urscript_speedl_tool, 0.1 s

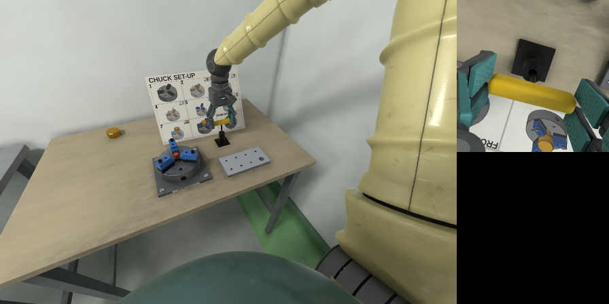R -30 402 612, 0 100 0, -92 0 -39, 79. Base. Head -21 44. Camera 523, 0 69 72, 100 0 0

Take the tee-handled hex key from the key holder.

speedl(in_tool([0.000, 0.000, -0.080, 0.03, 0.01, 0.00]), a=5)
rq_move(96)
set_base([0.000, 0.000, 0.00])
set_head([0.00, 0.00])
